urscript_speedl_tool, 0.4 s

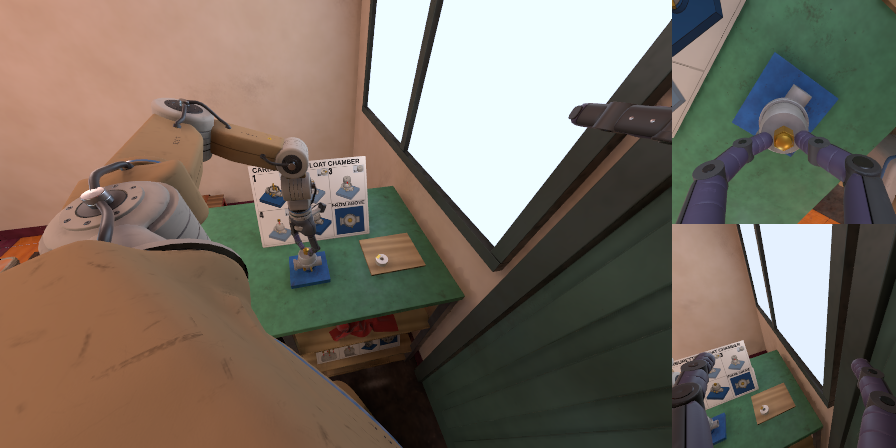R 272 75 168, 15 27 95, 97 16 -20, 126, tips 0 -74 146, 0 74 147. L -94 547 441, 0 100 0, 74 0 -67, 20, tips 0 18 146, 0 -19 147. Base. Head 49 45. Camera 669, 0 70 71, 100 0 0

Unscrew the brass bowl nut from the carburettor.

speedl(in_tool([0.000, 0.000, 0.000, 0.00, 0.00, 0.00]), a=5) # right
rq_move(0) # right
set_thumb([0.000, 0.000, 0.000]) # right
set_index([0.000, 0.000, 0.000]) # right
speedl(in_tool([0.000, 0.000, 0.000, 0.00, 0.00, -0.09]), a=5) # left
rq_move(255) # left
set_thumb([0.000, -0.055, -0.022]) # left
set_index([0.000, 0.075, -0.035]) # left
set_base([0.000, 0.000, 0.000])
set_head([0.00, 0.00])
